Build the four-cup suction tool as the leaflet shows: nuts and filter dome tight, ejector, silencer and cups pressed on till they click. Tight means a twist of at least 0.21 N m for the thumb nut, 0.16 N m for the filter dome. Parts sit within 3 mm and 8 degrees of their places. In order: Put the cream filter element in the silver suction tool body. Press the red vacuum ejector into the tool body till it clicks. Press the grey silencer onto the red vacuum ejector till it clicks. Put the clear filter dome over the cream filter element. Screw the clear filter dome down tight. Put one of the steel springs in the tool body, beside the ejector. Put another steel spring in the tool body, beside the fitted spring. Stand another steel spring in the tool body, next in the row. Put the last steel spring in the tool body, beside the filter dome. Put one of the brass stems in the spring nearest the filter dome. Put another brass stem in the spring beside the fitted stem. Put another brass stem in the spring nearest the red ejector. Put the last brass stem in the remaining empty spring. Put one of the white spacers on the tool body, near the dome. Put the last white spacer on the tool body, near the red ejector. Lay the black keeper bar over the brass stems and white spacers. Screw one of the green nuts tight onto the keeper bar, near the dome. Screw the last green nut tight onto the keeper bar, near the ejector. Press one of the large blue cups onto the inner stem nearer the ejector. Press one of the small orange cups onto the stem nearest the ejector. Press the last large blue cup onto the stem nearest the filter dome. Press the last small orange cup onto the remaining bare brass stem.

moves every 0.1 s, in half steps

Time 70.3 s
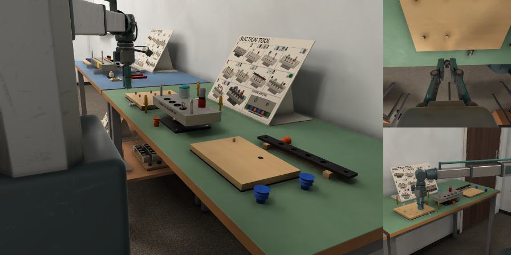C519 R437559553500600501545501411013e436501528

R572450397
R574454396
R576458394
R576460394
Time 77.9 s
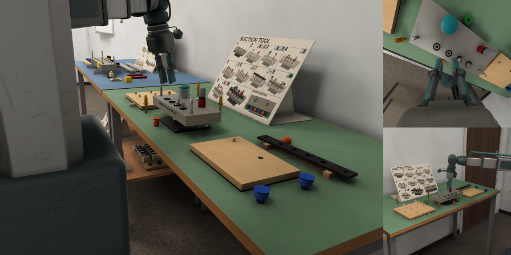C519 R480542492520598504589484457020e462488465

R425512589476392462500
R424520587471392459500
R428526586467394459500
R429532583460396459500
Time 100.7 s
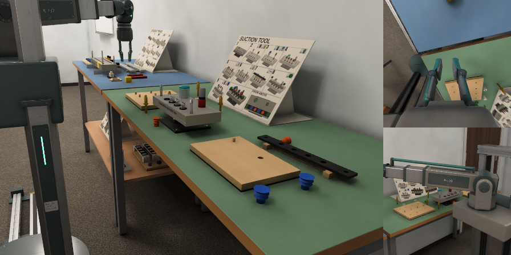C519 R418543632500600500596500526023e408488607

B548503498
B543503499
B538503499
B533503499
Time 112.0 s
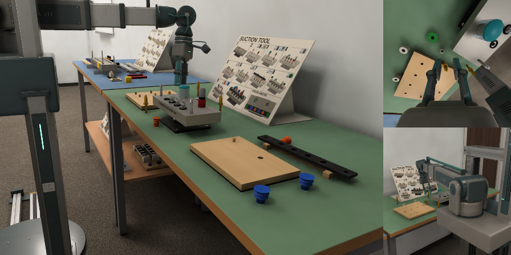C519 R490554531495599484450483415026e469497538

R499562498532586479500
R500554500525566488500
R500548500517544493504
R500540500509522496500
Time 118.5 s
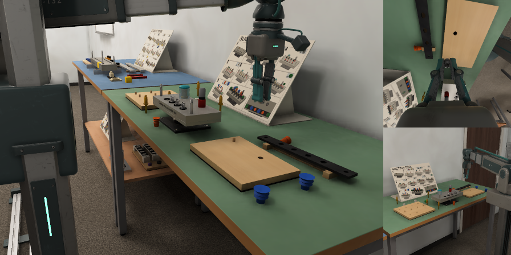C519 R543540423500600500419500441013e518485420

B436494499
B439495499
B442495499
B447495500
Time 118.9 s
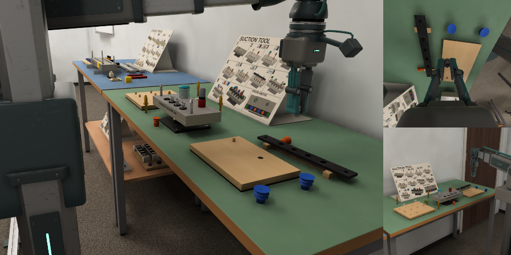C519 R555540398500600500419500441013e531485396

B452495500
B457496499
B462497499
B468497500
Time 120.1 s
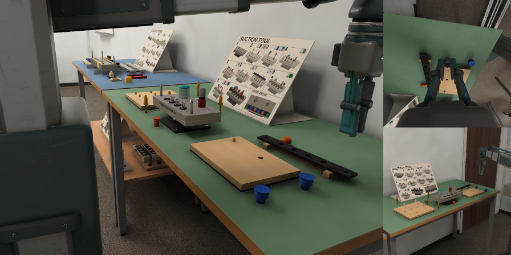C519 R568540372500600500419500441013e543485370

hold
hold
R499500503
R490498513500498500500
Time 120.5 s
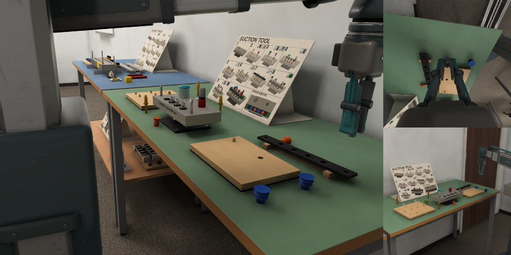C519 R568540372500600500419500441013e543485370

R479498528
R461496557500494500500
R443496582500492500500
R431496600500488500500
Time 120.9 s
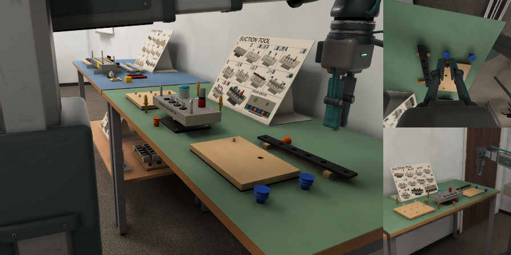C519 R563540380500600500421500439013e538485377

R425496607500488500500
R423496607502486499500
R422496610503486501500
R422496610503486501500
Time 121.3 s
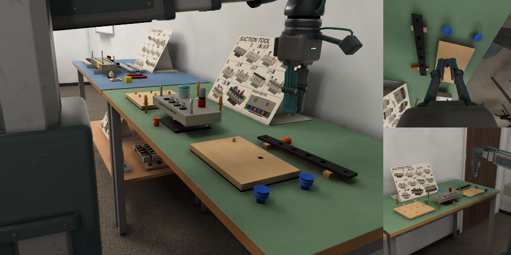C519 R549539399500600500426500433013e525485392

R423498612501486502500
R422498610500486500500
R422498610500484500500
R422500610503484501500
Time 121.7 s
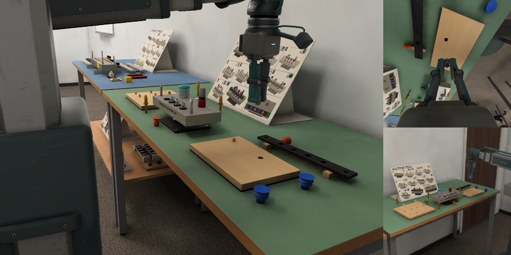C519 R535538419501600500432500427013e513484408

R424500609503484501500
R424502609503486501500
R423502612501486502500
R423504612501484502500
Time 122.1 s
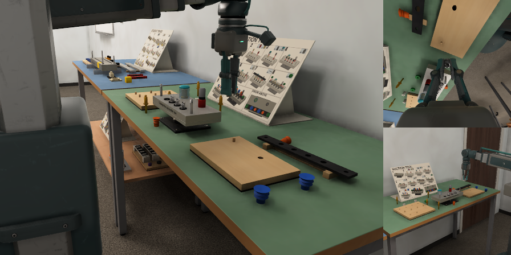C519 R523539436500600500438500421013e502485424

R423504612501484502500
R424506609502484499500
R422506610502486499500
R422508610501486502500
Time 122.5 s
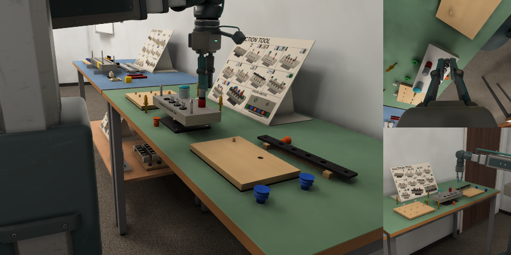C519 R508540458501600500447500415013e491485440

R425510611501486502500
R425514611501486502500
R424518609502486499500
R423522607502486499500
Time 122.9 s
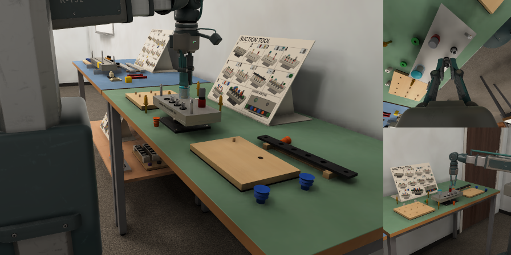C519 R496541475500600500453500411013e480487457

R425528607501486502500
R434536596501488502500
R445544581501490502500
R463544552
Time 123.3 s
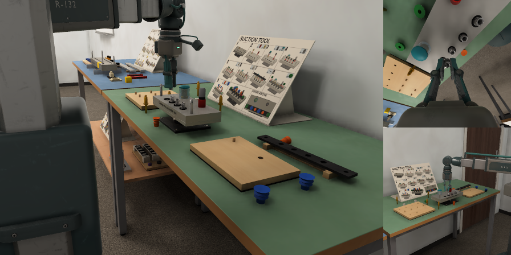C519 R482548495500600500461500408013e471492472

R481536527503496501500
R493524509
hold
hold
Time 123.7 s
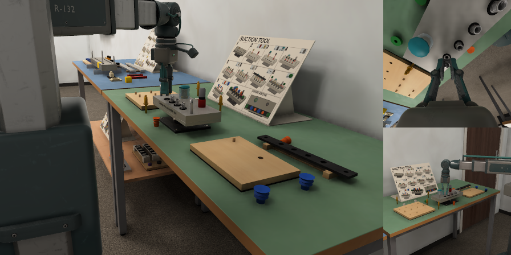C519 R480553498500600501463501407013e469496475

hold
R503504501499500498500
R503508501
R501514502
R500518500499500498500
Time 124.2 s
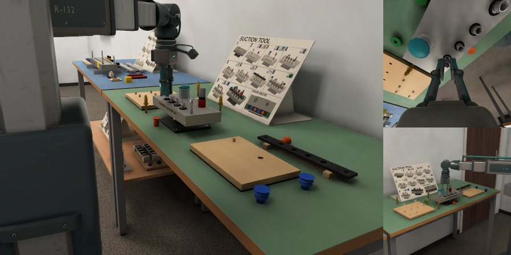C519 R480554498500600501463501407013e469497475

R500518500
R500514500
R500508500
hold
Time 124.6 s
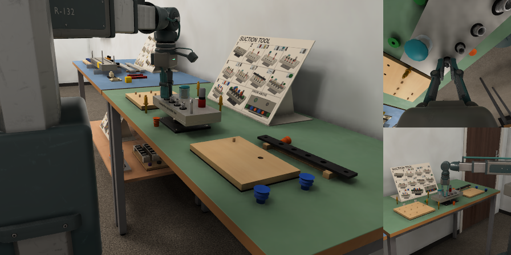C519 R480556498501600500463501407013e469499476

hold
R500500500
hold
hold
hold
R500500500500500500510
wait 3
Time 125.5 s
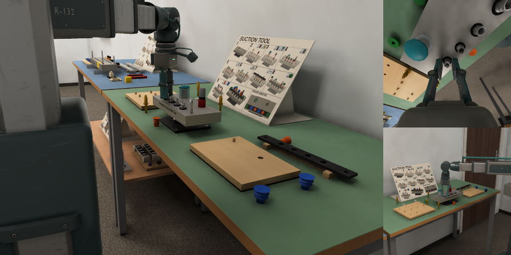C519 R480556498501600500463501407023e469499475

hold
hold
R500496500
R500484500
R495462504500498500500
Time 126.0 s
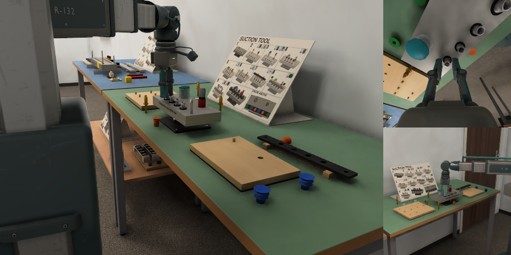C519 R480555498501600500463501407023e469498475

R486434512500494500500
R468418528500490500505
R447424550501490502500
R428454566501488502500
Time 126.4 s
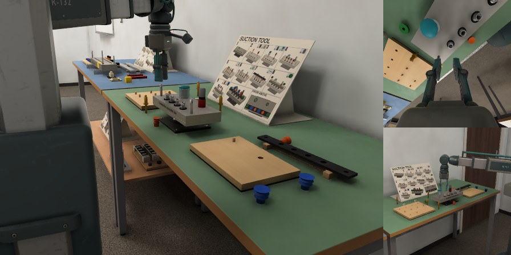C519 R474542504501600501468501405028e465488479

R418498575499488503500
R421536571498488501500
R440566555500490500500
R462574535501492502500
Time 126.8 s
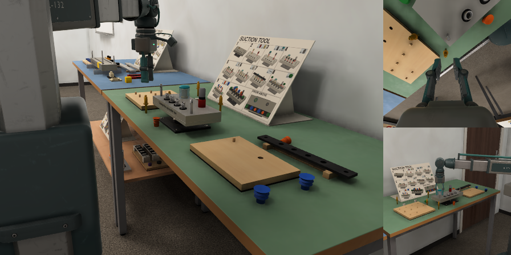C519 R461548515501600500475500403028e455491491

R483562516501494502500
R492542506
hold
hold
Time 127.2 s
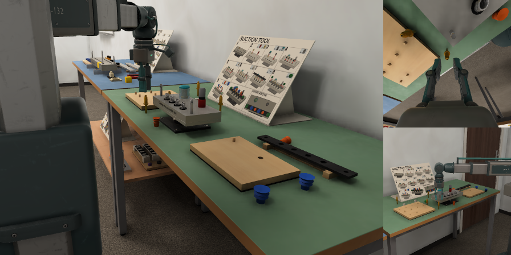C519 R460555517500600500477500403028e453498493

hold
hold
R502506499
R503514501
R501526502
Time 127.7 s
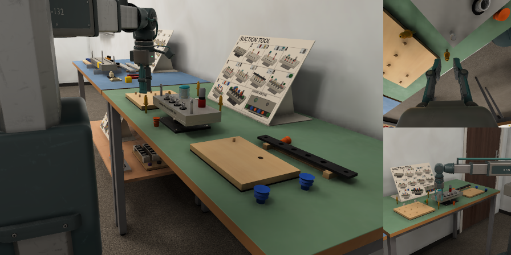C519 R460557517500600500477500403028e453499492

R501536502
R500540500
R500538500
R500528500
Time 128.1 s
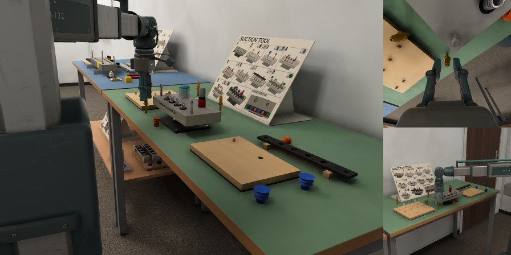C519 R460563517500600500477500403028e453504493

R500520500
hold
hold
hold
R500500500500500500480
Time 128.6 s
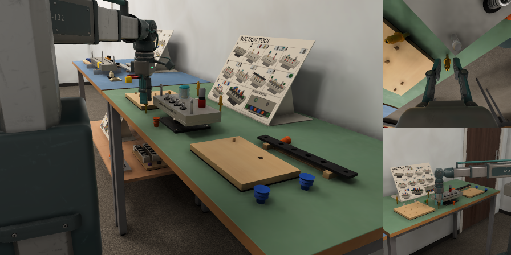C519 R460565517500600500477500403028e453507493

hold
hold
hold
hold
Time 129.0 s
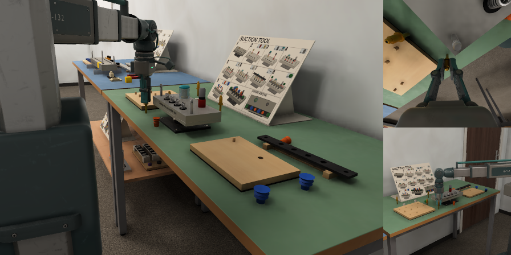C519 R460565517500600500477500403011e453507493

hold
R500492500
R500480500
R500454500
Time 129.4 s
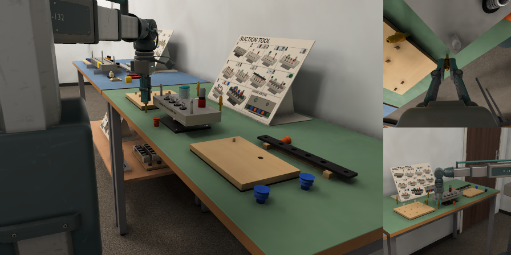C519 R460564517500600500477500403011e453505493

R502426499
R508402492
R517390484
R531392470
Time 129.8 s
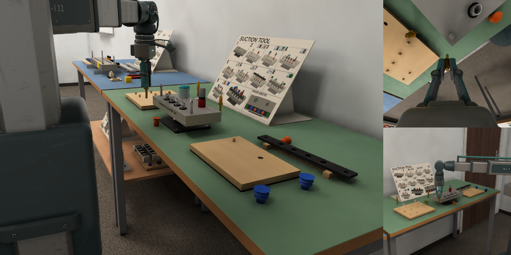C519 R461551516500600500477500403011e454493491

R547400457
R563422442
R575450430
R575486430
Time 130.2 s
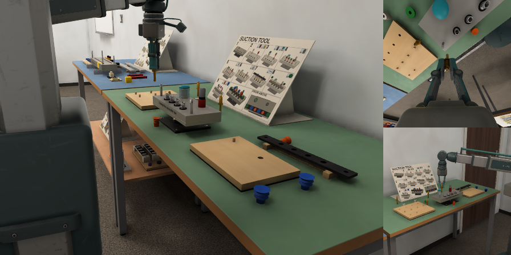C519 R471534507500600501477501403011e462480483

R564520441
R544538460
R524540479
R511528491
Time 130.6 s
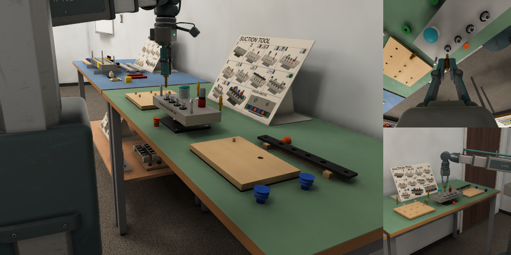C519 R480538499500600500477500403011e470484476

R503516497
hold
hold
hold
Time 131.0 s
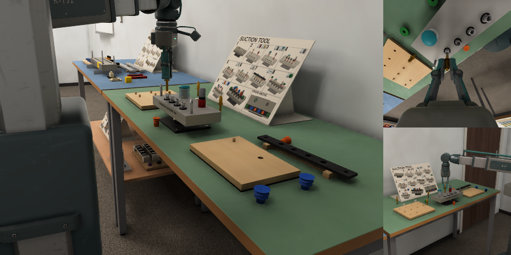C519 R480541498500600500477500403011e470486475

R501502502
R501508502
R499516503499500498500
R498522501
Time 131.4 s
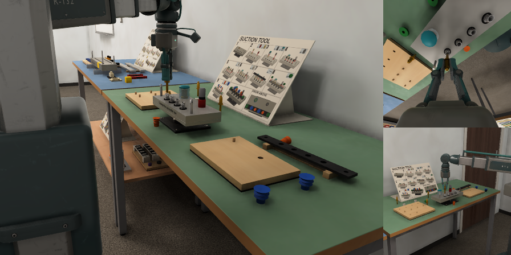C519 R480542498500600500477500403011e470487476

R500524500
R500524500
R502526499
R500526500
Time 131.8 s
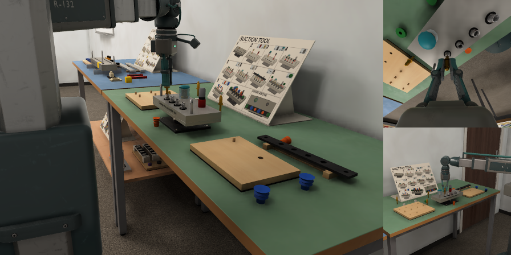C519 R480547498501600500477500403011e469491476

R500526500
R500524500
R500520500
R500514500
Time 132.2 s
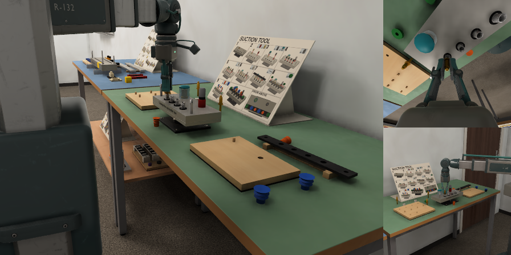C519 R480551498501600500477500403011e469494476

hold
hold
R500502500500500500510
R500502500500500500509
hold
